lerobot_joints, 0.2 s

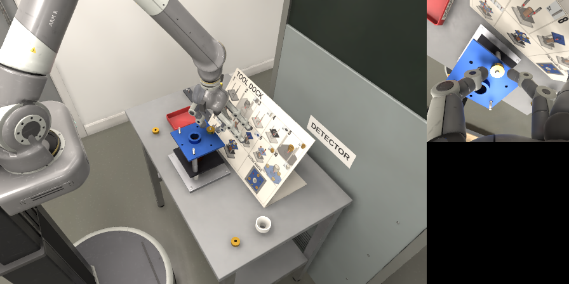R joints -29 39 -32 112 22 44 16, 561 24 1012, 0 0 -100, 62 -79 0, 34, tips 0 -30 176, 30 125 157, 0 27 178, -30 125 157. Torso joints 915. Base. Camera 211 -651 1792, 31 58 -75, 88 -48 -1
{"j1.pos": -29.1, "j2.pos": 39.4, "j3.pos": -32.2, "j4.pos": 112.0, "j5.pos": 22.2, "j6.pos": 44.3, "j7.pos": 16.0, "grip.pos": 22, "thumb_x.pos": 0.0, "thumb_y.pos": -29.7, "thumb_z.pos": 176.0, "index_x.pos": 30.3, "index_y.pos": 124.8, "index_z.pos": 156.9, "middle_x.pos": 0.0, "middle_y.pos": 27.4, "middle_z.pos": 178.0, "ring_x.pos": -30.3, "ring_y.pos": 124.8, "ring_z.pos": 156.6, "t1.pos": 914.7, "forward.pos": 0.0, "left.pos": 0.0, "turn_left.pos": 0.0}

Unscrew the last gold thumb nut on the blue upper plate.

{"j1.pos": -35.3, "j2.pos": 42.4, "j3.pos": -40.3, "j4.pos": 112.1, "j5.pos": 29.4, "j6.pos": 47.7, "j7.pos": 35.8, "grip.pos": 22, "thumb_x.pos": 0.0, "thumb_y.pos": -29.1, "thumb_z.pos": 175.3, "index_x.pos": 30.3, "index_y.pos": 125.6, "index_z.pos": 156.6, "middle_x.pos": 0.0, "middle_y.pos": 26.8, "middle_z.pos": 177.2, "ring_x.pos": -30.3, "ring_y.pos": 125.2, "ring_z.pos": 156.2, "t1.pos": 915.0, "forward.pos": -0.1, "left.pos": 0.0, "turn_left.pos": 0.0}
